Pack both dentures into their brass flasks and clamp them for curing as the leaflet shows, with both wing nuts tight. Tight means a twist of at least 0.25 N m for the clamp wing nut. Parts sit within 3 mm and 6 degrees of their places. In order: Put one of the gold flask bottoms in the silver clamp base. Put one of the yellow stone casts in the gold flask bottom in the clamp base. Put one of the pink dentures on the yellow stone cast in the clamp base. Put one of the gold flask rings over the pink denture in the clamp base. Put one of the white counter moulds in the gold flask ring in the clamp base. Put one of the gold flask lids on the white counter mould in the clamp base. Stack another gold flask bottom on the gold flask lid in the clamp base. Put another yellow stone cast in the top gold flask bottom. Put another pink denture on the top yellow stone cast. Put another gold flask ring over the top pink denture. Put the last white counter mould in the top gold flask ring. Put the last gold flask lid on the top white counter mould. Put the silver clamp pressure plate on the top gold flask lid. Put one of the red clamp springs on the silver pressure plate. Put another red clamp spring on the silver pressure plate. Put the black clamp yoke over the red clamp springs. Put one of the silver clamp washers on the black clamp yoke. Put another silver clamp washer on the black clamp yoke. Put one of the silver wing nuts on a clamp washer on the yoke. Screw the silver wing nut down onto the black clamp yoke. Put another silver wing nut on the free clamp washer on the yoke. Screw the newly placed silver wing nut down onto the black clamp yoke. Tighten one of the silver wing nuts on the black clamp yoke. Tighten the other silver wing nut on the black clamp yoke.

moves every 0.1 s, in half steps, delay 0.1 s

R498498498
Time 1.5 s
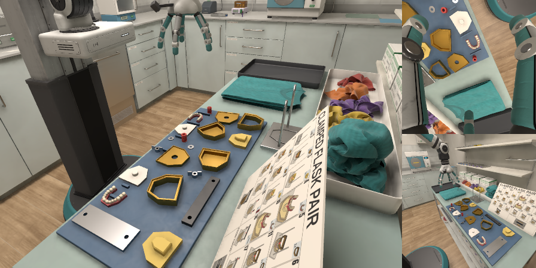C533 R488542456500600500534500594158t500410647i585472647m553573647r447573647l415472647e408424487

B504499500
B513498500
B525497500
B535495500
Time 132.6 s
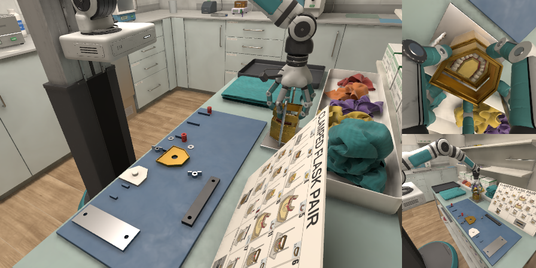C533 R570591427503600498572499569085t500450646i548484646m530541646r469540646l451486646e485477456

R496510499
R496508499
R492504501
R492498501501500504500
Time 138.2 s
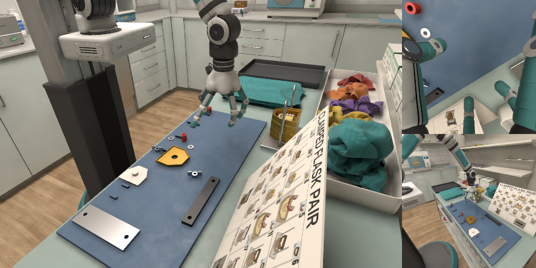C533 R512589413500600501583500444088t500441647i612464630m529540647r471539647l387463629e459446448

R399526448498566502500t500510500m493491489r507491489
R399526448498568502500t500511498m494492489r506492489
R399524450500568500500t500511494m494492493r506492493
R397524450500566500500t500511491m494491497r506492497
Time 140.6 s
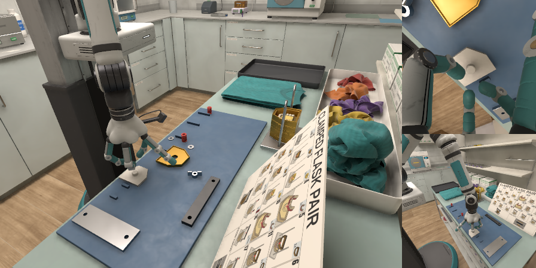C533 R450605381500600500452500412028t500478633i612464630m513518633r487518632l387463629e433450422

R496512499
R493526495
R493540497
R498544498
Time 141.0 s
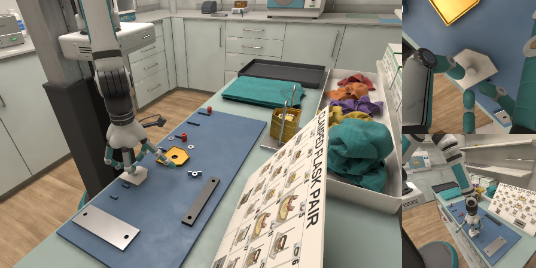C533 R449610381500600500452500412028t500478633i612464630m513518633r487518632l387463629e433453420

R498534502
R500520500t500502500m499498500r501499501
R500508500t500505500m497496500r502496501
R498504502t500505500m497496500
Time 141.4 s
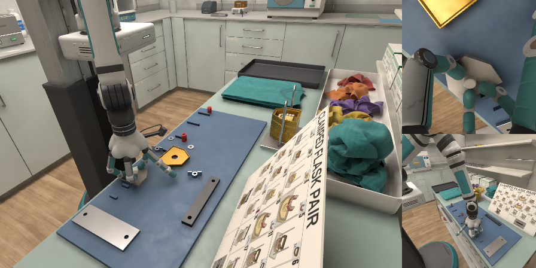C533 R449616380500600500452500412026t500479633i612464630m513517633r488517633l387463629e434459416

Rt500505500m496496500r503496500
Rt500505500m497496500r503496500
Rt500505500m499500500r503496500
Rt500505500r501500500
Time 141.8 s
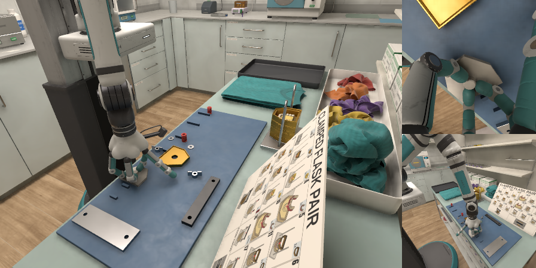C533 R449617380500600500452500412016t500485633i612464630m510513633r490513633l387463629e435459415

Rt500502498i501500499m498497498r502498498l501500501
Rt500505495i498500501m495493495r504495495l503501503
Rt500508492i495501504m493490492r506491492l506502505
Ri493502506l507502506
Rt500509493i495502504m493492493l506502505
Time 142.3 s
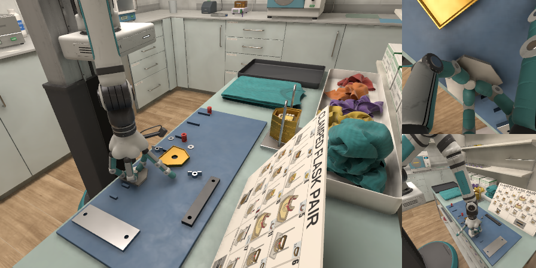C533 R449617380500600500452500412013t500487632i608465634m509512633r491512632l389464631e435459415

Ri496501503l506502505
R498494502i497501502l506502505
R498488502i497501502l506502504
R500484500
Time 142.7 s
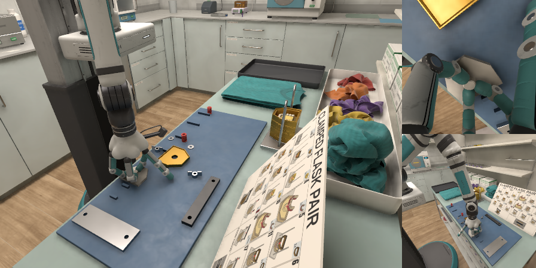C533 R449617381500600500452500412013t500487632i602467639m509512632r491512632l397466637e434459415

R500480500i497501502r507493494
R498476502i497501502l504502503
R498472502i497501502l506502503
R498472502
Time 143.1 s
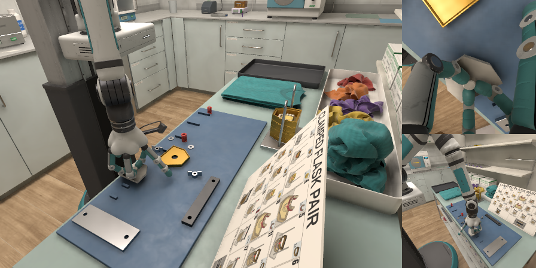C533 R449613381500600500452500412013t500487632i598468641m509512632r491512632l401468640e434456417

R498472502l502501501
R498478500l503501501
R500484500l504501502
hold
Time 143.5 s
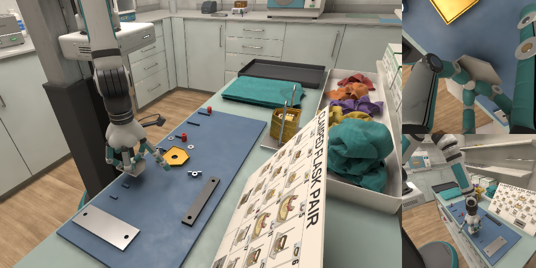C533 R449608381500600500452500412013t500487632i597468642m509512632r491512632l406470643e433452420

hold
hold
R512494508500494500500
R530492519500488500500
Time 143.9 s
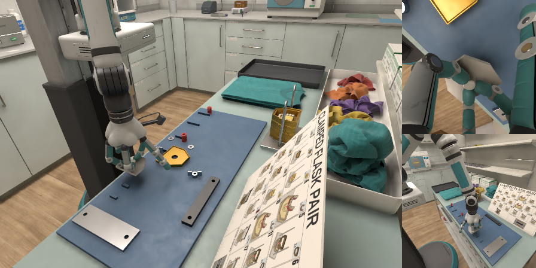C533 R449607380500600500452500412013t500487632i597468642m509512632r491512632l411471645e433452420

R557486534500478500500
R582482546500470500500
R599478552500462500500
R606478557500460500500
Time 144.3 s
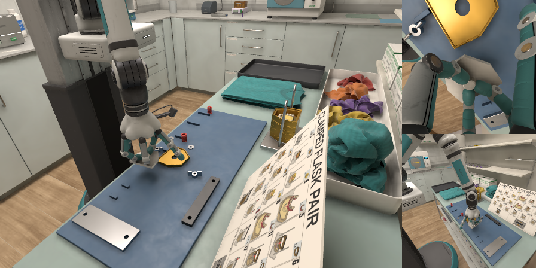C533 R460604387500600500466500406013t500487632i597468642m509512632r491512632l411471645e439450425

R607478559500460500500
R607478559500458498500
R608476557502458498500
R608476557502460498500
